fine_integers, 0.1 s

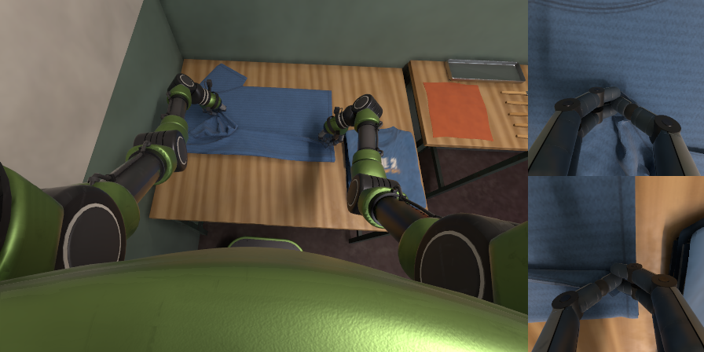R 588 -227 26, 0 0 -100, 1 -100 0, 0, tips 0 -2 140, 12 2 143, -12 6 144. L 698 256 32, 29 1 -96, 2 -100 0, 0, tips 0 3 141, 12 -4 144, -12 -4 144. Base. Camera 90 4 912, 34 3 -94, 7 -100 0
58789,-22744,2612,-31372,-211,58,0,0,-170,14028,1152,230,14301,-1151,625,14379,69792,25642,3216,-31040,-279,-4610,0,0,277,14069,1152,-353,14400,-1151,-394,14417,0,0,0

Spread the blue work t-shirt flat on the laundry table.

59555,-22691,2615,-31373,-210,48,0,0,1210,13207,1152,-907,13677,-1152,-734,13738,71017,25424,3216,-30953,-286,-5270,0,0,-1230,13173,1152,974,13700,-1152,969,13713,15,-2,-5
